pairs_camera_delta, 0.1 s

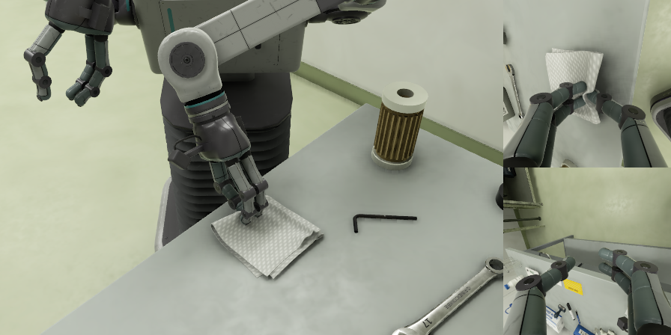R -262 -107 750, -34 89 30, 61 -4 79, 32, tips 0 -25 146, 12 24 147, -12 24 146. L -7 63 795, 33 90 28, -57 -5 82, 0, tips 0 8 144, 12 -9 145, -12 -8 146. Camera 1493, 0 -75 -66

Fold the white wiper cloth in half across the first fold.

R: position x=+0 y=+0 z=+0 rotation rx=+0.0 ry=-0.1 rz=+0.1 grip=-1 thumb thumb_x=+0 thumb_y=+0 thumb_z=-1 index index_x=+0 index_y=+0 index_z=+1 middle middle_x=+0 middle_y=+0 middle_z=+0 | L: position x=-2 y=-6 z=-3 grip=+27 thumb thumb_x=+0 thumb_y=+16 thumb_z=+1 index index_x=+0 index_y=-14 index_z=+1 middle middle_x=+0 middle_y=-15 middle_z=+1
